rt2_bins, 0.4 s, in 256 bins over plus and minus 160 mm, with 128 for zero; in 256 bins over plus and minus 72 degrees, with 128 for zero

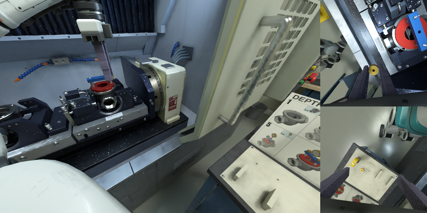R 311 -284 1266, 0 0 -100, 0 100 0, 128. L 382 421 1237, 0 -1 -100, 70 71 0, 25. Base. Camera 144 46 1388, 68 42 -60, 52 -85 0

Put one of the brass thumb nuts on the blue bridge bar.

0 128 128 128 128 128 128 0 138 212 122 128 128 159 255 128 128 128
